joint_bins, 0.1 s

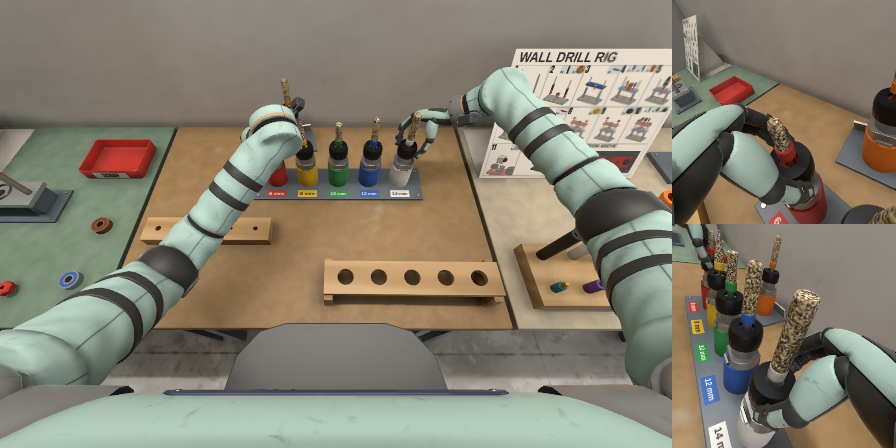R joints 53 42 -36 64 117 -77 4, 578 -173 925, -30 37 -88, 77 64 1, 42, tips 13 9 104, 20 64 106, 5 63 105. L joints 41 14 -27 94 32 -129 155, 575 159 929, 45 -16 -88, -32 -95 1, 42, tips 12 -10 104, 20 -63 106, 6 -65 106. Torso joints 285. Base. Head 0 56. Camera 108 -1 1396, 48 0 -87, 0 -100 0

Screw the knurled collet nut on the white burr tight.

126 129 128 131 125 132 132 119 128 131 128 128 126 128 128 129 128 127 129 128 129 127 133 122 81 128 124 128 128 128 128 127 129 128 128 128 128 128 128 128
